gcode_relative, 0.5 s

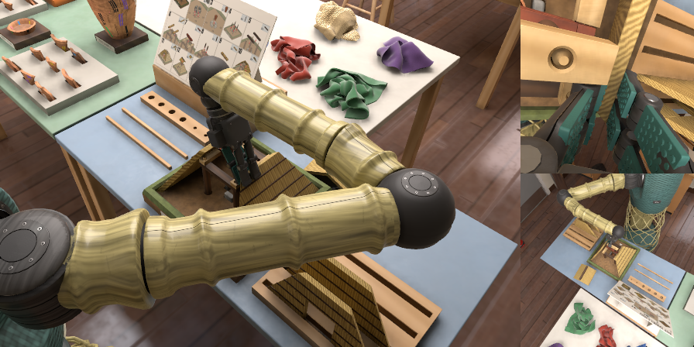R 500 -388 153, -22 -37 -90, -45 -78 43, 12. Base. Camera -172 -583 877, 68 16 -72, 24 -97 0

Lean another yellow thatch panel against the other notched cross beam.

G91 G1 X0.3 Y0.7 Z0.7 A0.1 B-0.1 C0.0 S26.8
